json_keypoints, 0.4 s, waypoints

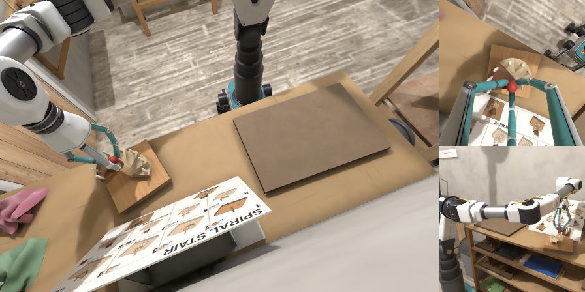R 578 -526 140, 0 0 -100, -14 99 0, 20, tips 0 -16 198, 14 8 199, -15 9 199. Base. Camera 828 -222 621, -44 -2 -90, 16 98 -10
{"arm": {"points": [577.6, -526.6, 259.9, 580.8, -546.1, 139.9, 575.3, -506.8, 139.9], "thumb": [0.0, -16.0, 198.4], "index": [13.6, 8.1, 198.9], "middle": [-14.5, 8.6, 198.6]}, "base": [0.0, 0.0, 0.000]}

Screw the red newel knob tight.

{"arm": {"points": [578.3, -526.5, 258.5, 568.0, -534.1, 138.5, 588.8, -519.0, 138.5], "thumb": [0.0, -1.5, 193.5], "index": [-6.4, -2.9, 190.9], "middle": [4.3, -3.3, 190.8]}, "base": [-0.2, 0.0, -0.001]}
